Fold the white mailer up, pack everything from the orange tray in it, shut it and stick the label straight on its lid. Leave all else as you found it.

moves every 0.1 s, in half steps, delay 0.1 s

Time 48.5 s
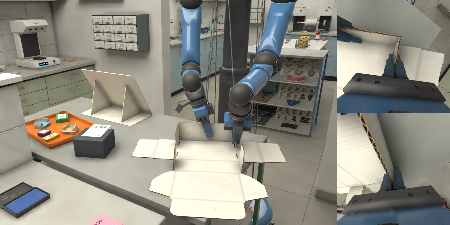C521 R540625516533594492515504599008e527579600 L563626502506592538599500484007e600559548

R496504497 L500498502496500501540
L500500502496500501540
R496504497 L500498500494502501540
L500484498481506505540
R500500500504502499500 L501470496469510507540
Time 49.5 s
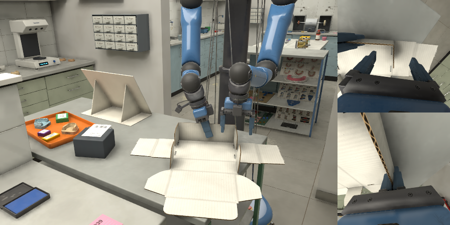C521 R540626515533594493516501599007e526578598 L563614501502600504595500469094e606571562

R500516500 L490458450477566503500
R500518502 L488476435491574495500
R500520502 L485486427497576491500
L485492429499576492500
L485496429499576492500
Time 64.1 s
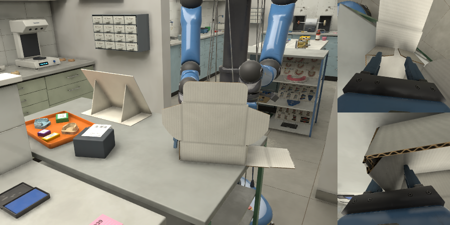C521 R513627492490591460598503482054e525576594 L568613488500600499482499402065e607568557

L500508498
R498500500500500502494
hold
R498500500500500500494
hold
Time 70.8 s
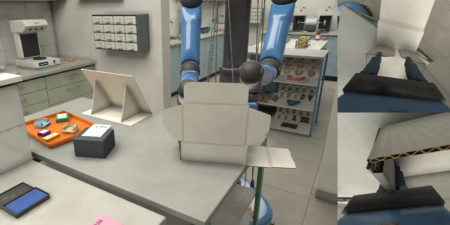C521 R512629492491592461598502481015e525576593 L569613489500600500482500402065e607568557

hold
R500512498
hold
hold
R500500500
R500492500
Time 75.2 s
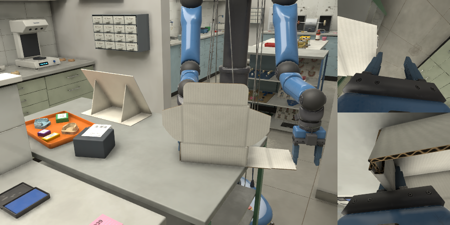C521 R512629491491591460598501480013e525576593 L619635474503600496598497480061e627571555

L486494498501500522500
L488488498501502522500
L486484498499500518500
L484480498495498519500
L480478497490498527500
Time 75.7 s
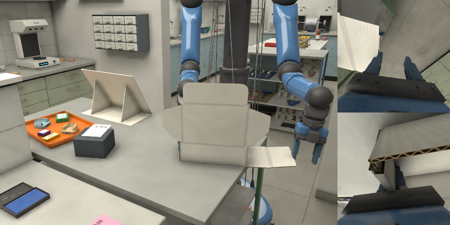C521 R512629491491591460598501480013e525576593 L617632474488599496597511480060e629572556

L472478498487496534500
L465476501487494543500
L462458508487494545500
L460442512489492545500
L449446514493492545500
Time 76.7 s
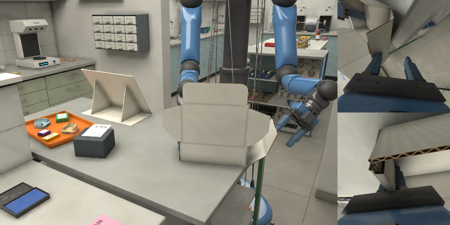C521 R512629491491591460598501480013e525575593 L594612478427564475568572486061e633580572

L427490513504500525500
L431494513503500517500
L456498507
hold
hold
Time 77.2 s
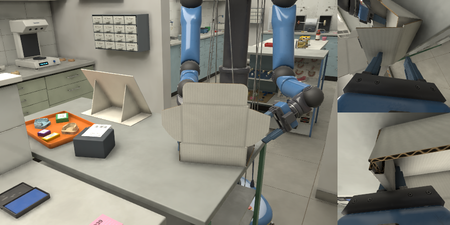C521 R512629491491591460598501480013e525575593 L577608482416548476552585489061e631581576

hold
hold
L501510494501502504511
L501516494503500507500
L497514493501500504500
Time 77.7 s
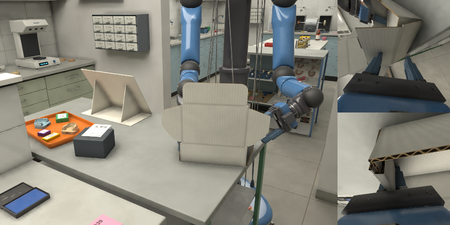C521 R512629491491591460598501480013e525575593 L578609482415547476550586489061e631580575

L491510495
L478508497
L466504499
L460502500
L460500500
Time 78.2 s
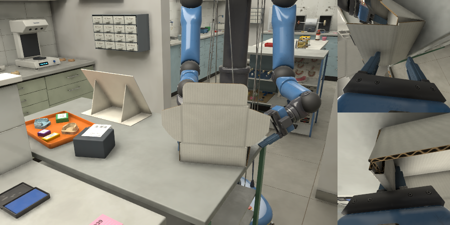C521 R512629491491591460598501480013e525575593 L573611482414545477548587489072e630580575

L464500498500500498500
L470504499499500492500
L474510498494500471500
L478518497490500448500
L485522496486500433500
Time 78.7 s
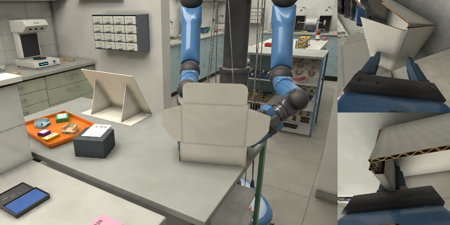C521 R512629491491591460598501480013e525575593 L565612482419553476557581488072e627580575

L493528495485500427500
L501532494487500431500
L507534495489498442500
L513536494490498450500
L521538493493500456500
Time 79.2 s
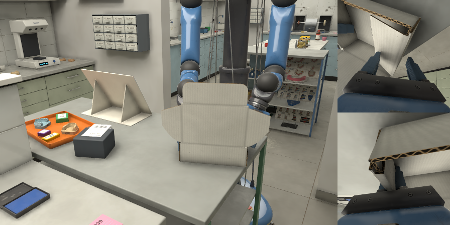C521 R512629491491591460598501480013e525575593 L564618482463586466593532480072e619579573

L521532493494500463500
L517524495494500471500
L511516496497500483500
hold
hold
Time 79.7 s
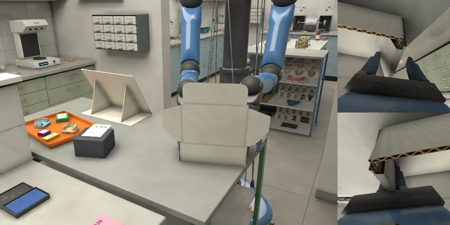C521 R512629491491591460598501480013e525575593 L568625481489591461598503479072e615578572

hold
L494510487499500494460
L490514476498500488460
L493510481499500492460
L497506491
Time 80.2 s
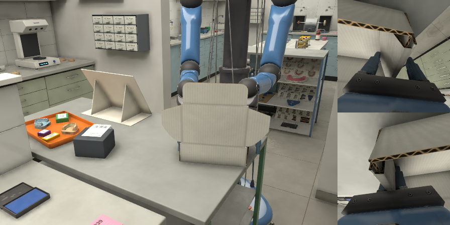C521 R512629491491591460598501480013e525575593 L567626478494591460598497479072e613576570

L501506496
hold
hold
L498504498500500498460
L498502498500500498460
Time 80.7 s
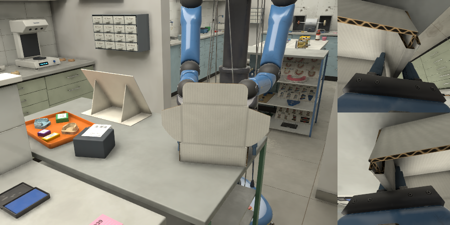C521 R512629491491591460598501480013e525576593 L567627478494591460598497479041e612576569

L505502497500500498466
hold
hold
L501510496501500496497
L501516496
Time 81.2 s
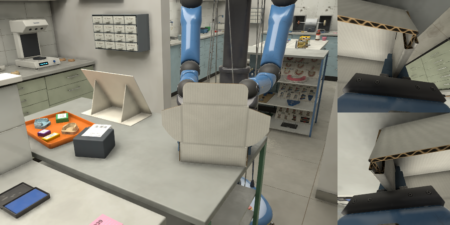C521 R512629491491591460598501481013e525575593 L567627478493591460598498479013e612576570

L501524496
L501530496499500496508
L501534496501500496508
L501536496501500496508
L501534496
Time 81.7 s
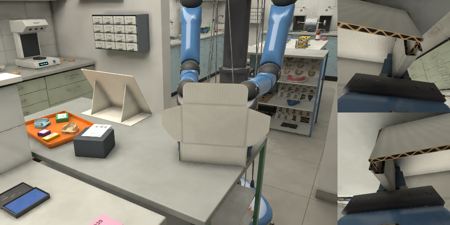C521 R512629491491591460598501480013e525575592 L567629478493591460598498480015e612576569

L501536496
L501536496501500496500
hold
L501534494
hold
L501532494
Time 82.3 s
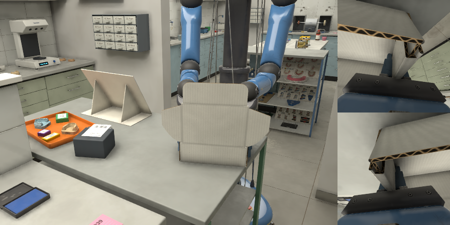C521 R512629491491591460598501480013e525575592 L567629478493592460598498480014e612576569

R500512500 L501518494
R498508502 L501506494
R493506509499502506500 L496504497498502498500
R487506518499504506500 L488504502496504497500
R478504535499506506500 L477504517496508497500
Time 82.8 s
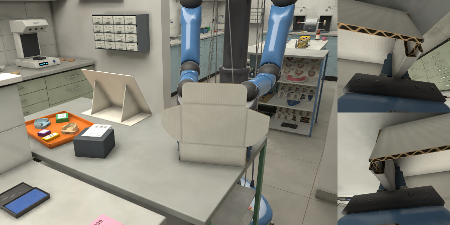C521 R511629491490591460598502479013e525576594 L566629478493592461598498478014e612576569

R470502550499510504500 L465506527496510497500
R464500563501514504500 L456506534496514497500
R463500569501516504500 L452508537496516497500
R461502569501516504500 L447508538496516497500
R461504567501516504500 L447508538496516499500
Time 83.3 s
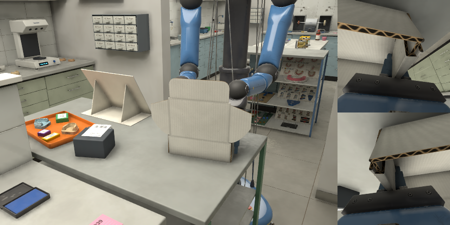C521 R503629507485591462594501466013e525581606 L555629486488592462594498465014e610577572

R466504560501514506500 L452508535496514499500
R470504550501512506500 L459508530496512499500
R476504535501508504500 L470508522496508499500
R484504522501504504500 L482508511496506497500
R492504511501502504500 L491508505
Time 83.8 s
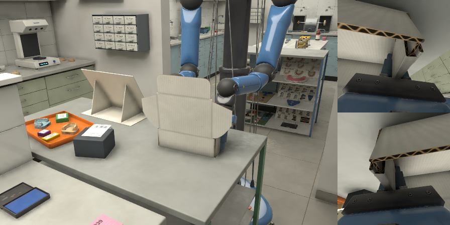C521 R495629520481591464589501455013e525583618 L545629494484592464589498455014e608577574

hold
hold
R500500500500500500500 L500500500500500500500
hold
R498500498 L498500498
hold
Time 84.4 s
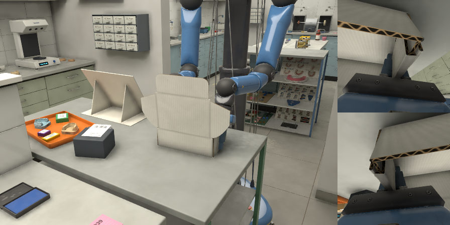C521 R495629521481591464589501454013e525584619 L544629494483592465589498454014e607577574

hold
hold
R500502500500500500536 L500502498498500500527
R498502500502500502500 L498504498496500499500
R496504501501498506500 L498506498494500499500
R498506500 L498508498
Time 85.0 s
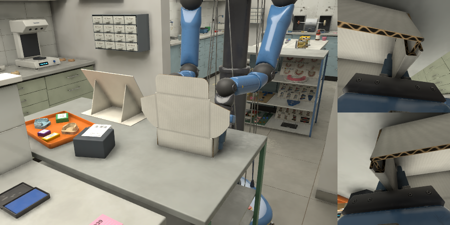C521 R494629521480591465589502454028e525583619 L544629494483592464589498454014e607576574

hold
hold
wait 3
L498506500
R500500500 L498500500
R500472500 L500470502498498500500
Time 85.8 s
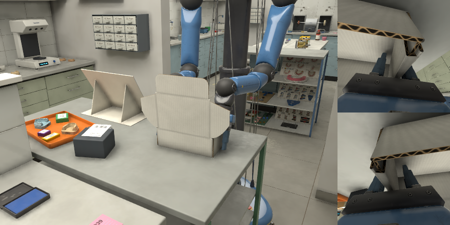C521 R494629521479591465589503455049e525583619 L544629494484592463589497454041e607577574

R502440500498500500500 L503434505498496500500
R503412507 L508404513495496503500
R503404521498500498500 L518394525493496509500
R483422546501500496500 L544404545486494514500
R457450568505498497500 L569424561481492517500
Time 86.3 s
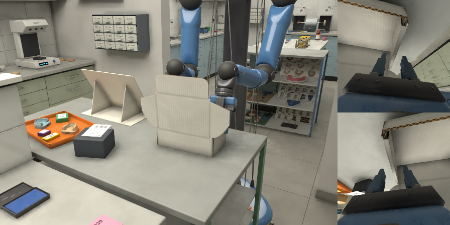C521 R495612523480591464589502455049e525583618 L546610496482590460590499456041e609578577

R433478579505498497500 L590450557488492512500
R424496573503500496500 L606472545497492506500
R450502545 L614484534504492501500
R482502513 L619486529507494497500
R498502500502500500500 L624488525509494493500
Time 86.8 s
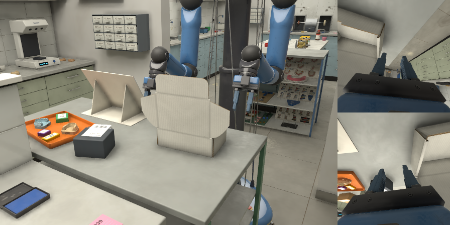C521 R480605541483592465590500456049e524584624 L571597510477584451593504463041e627584596

L628490522511492494500
L630490520513492494500
L630492520513492492500
L628492520514492490500
L617490518514494490500
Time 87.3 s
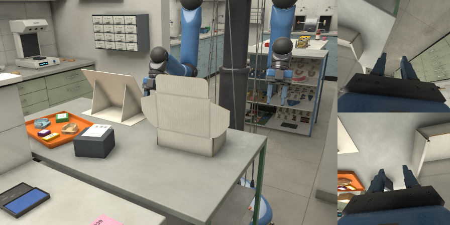C521 R480605540483593466590500456049e524584624 L606594516484590459595503469041e633584605

L571494511
L526498502
L504502501500498498500
hold
hold
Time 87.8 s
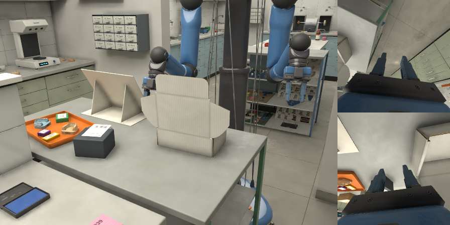C521 R480605540483593466590500456049e524584624 L622592519489593464596500472041e632584605

hold
hold
L502498500
R500498502 L504496501
R500498502
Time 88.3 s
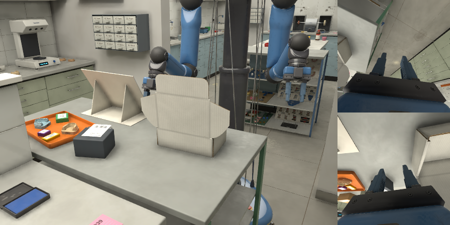C521 R480605540483593466590500456049e524584624 L623592519489593464596500472041e632584605

hold
hold
R500496500 L500496500
R500484500e500484500 L500484500e500484498
R500468500e500466500 L500468500e500466500
R500456500e500458500 L500456500e500458498
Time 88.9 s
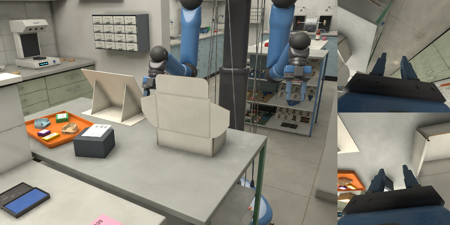C521 R480603541483593466590500456049e524583624 L623590519490593464596500472041e632583605

R500454500e498458498 L500454502e499460496
R500458500e500460500 L500458502e500460498
R500470500e501462504 L500470500e501460506
Le501478506
R500498500 L500498500
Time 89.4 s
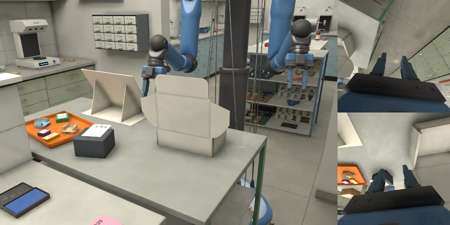C521 R480592540483593466590500456049e524572624 L623579519489593464596500472041e632572605

hold
R500496500
hold
hold
B498497505
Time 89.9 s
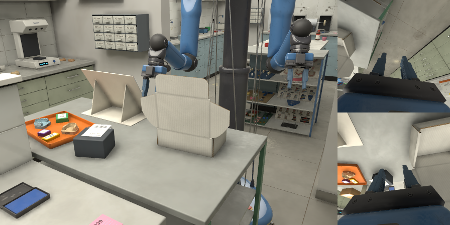C521 R480592540483593466590500456049e524571624 L623579519490593464596500472041e632572605

B494492512
B490487521
L497496506500500500500 B487482529
B484477537
B481472544
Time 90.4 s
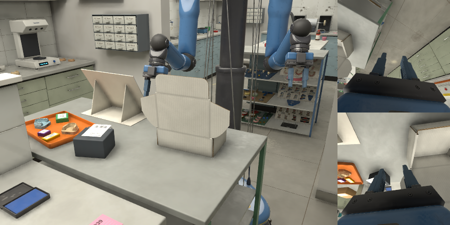C521 R482592539485593465592500462049e521571625 L626579526491593464598500478041e630572613

B478469550
B476465555
B475463559
B473461563
B472459565
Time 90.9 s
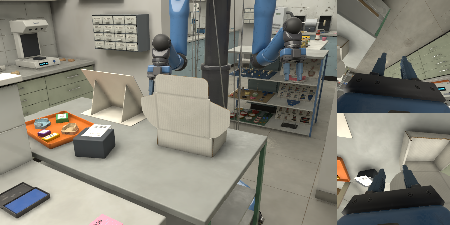C521 R488592537492593463598500480049e510571629 L632579553499593463600500498041e619572638

B472458565
B473460564
B474461562
B475462559
B477465555
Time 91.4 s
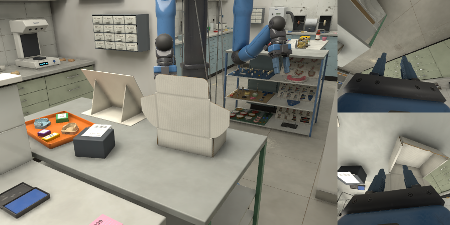C521 R497592536502593462600500505049e495571630 L632579587508593463597500522041e599572666

B479469550
B481473544
B483477537
B487482529
B491488521
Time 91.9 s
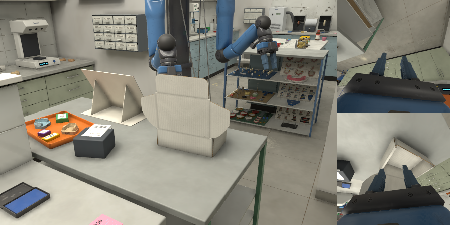C521 R503592536509593463597500523049e485571628 L627579611515593465592500540041e580572683

B495493513
hold
hold
hold
hold
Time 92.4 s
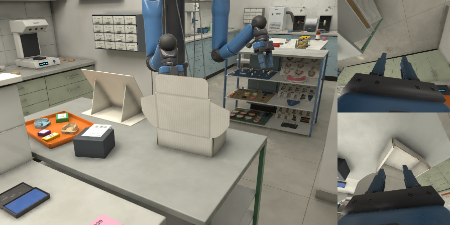C521 R505592536510593464596500528049e482571628 L626579616516593466590500544041e575572686

hold
R452492497501528494540
R410486490502556486540
R397486488504564485540
R397486488504564485540
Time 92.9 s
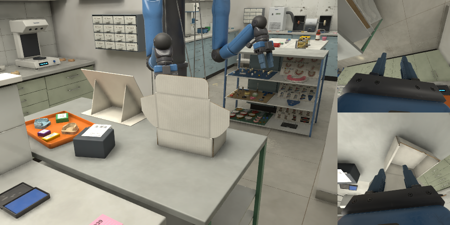C521 R496590535507592462600495507049e481571628 L626579616516593466590500544041e575572686

R397484486502566486540
R397484486502566486500
R397484486504564486500
R395484486504564486500
R397482486502566486500
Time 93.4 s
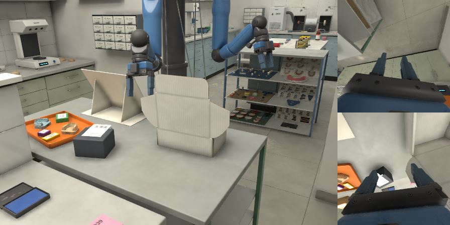C521 R467586531498593464583482448091e478570621 L626579616516593466590500544041e575572686

R401480488502566486500
R403482489504564486500
R404484491504564486500
R404488493504566486500
R406492495504564488500
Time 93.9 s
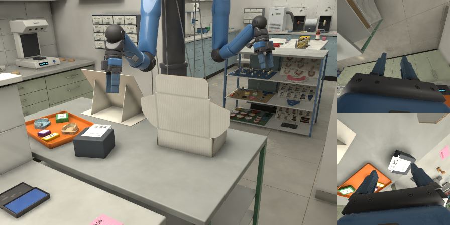C521 R439582528491595471534476409091e469567609 L626579616516593466590500544041e575572686

R411498498504564488500
R417502499506564489500
R420508504505566491500
R424512508505566491500
R429516511505564491500
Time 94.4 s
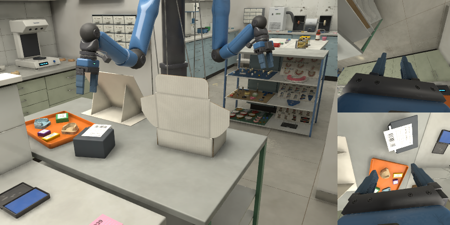C521 R415582527488598483471480407091e458560599 L626579616516593466590500544041e575572686

R435520512507564491500
R443526515507564493500
R449530518507564493500
R456536523509566493500
R461544528511566494500
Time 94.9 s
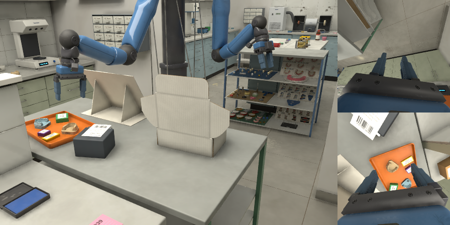C521 R398589531490599497420491441091e449555594 L626579616516593466590500544041e575572686

R471554532511564494500
R476560535513564496500
R485568542515564496500
R491570543515558496500
R496544528509536497500
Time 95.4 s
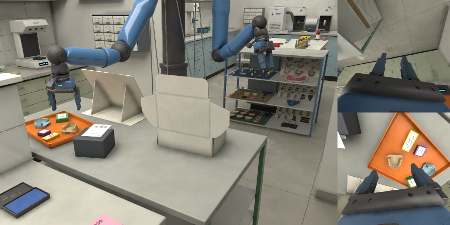C521 R390605541500599513400500500091e442551593 L626579616516593466590500544041e575572686

R499512508
hold
hold
hold
hold
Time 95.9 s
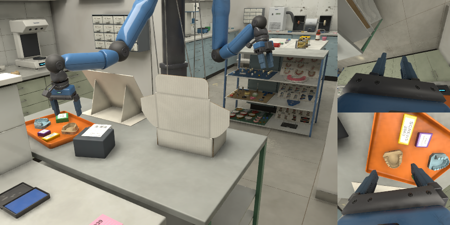C521 R389610544503598517401501516091e441550593 L626579616516593466590500544041e575572686

hold
hold
R499532504500502500500
R500564510500506500500
R498570510
R497562506500502500500
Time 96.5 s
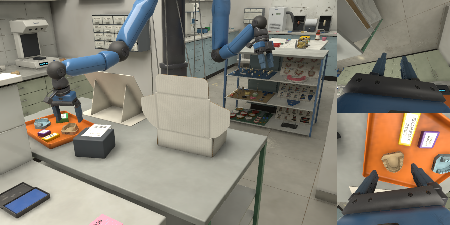C521 R389619545504598517402501518091e441550594 L626579616516593466590500544041e575572686

R500550502
R502534500
R502516500
hold
R500500500
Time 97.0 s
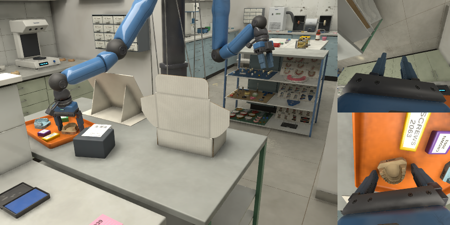C521 R389629546504598517402501518091e439548592 L626579616516593466590500544041e575572686

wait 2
R500500500500500500460
R500500500500500500460
R500498500500500500460
hold
R500500500500500500460
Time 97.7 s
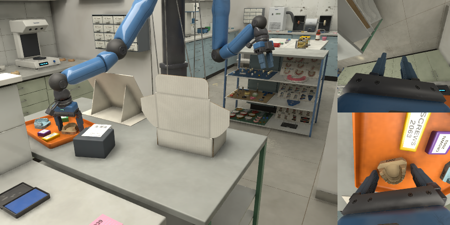C521 R389629546504598517402501518081e439548592 L626579616516593466590500544041e575572686

R500500500500500500460
R500500500500500500490
R500500500500500500490
R500500502500500500490
hold
hold
R500500500
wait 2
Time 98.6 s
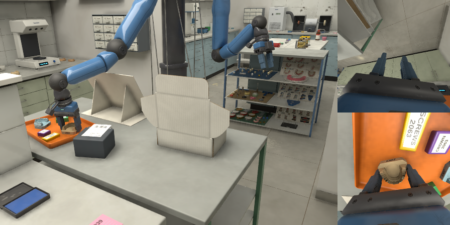C521 R389629546504598517402501518067e439548592 L626579616516593466590500544041e575572686

R502468498503498496500
R505436493505496495500
R518416473503484494500
R538410451499470496500
R556416430492458501500
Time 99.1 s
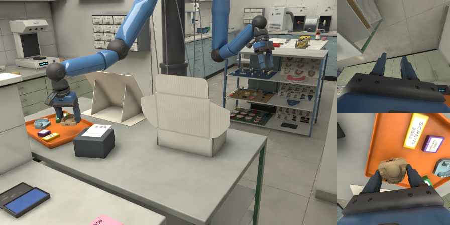C521 R392615541505598519401504509067e440549591 L626579616516593466590500544041e575572686

R568430415485450504500
R573434410483446503500
R576434415483444503500
R582436428483440505500
R590442445483436505500
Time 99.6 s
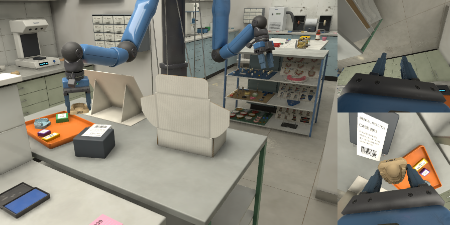C521 R412596519495600505408498460067e451550586 L626579616516593466590500544041e575572686

R597452473483434505500
R604462496483434507500
R608476523484434510500
R607488543486434512500
R600500560488436512500
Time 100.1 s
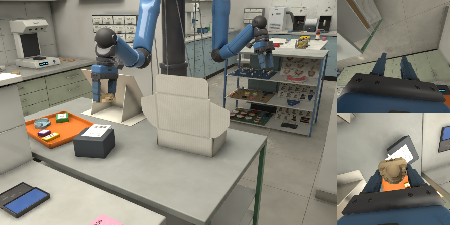C521 R440585516490598484451481415067e466559593 L626579616516593466590500544041e575572686

R596508572490440513500
R600512570492438513500
R606516563494436513500
R609520543498434514500
R606524521504432515500
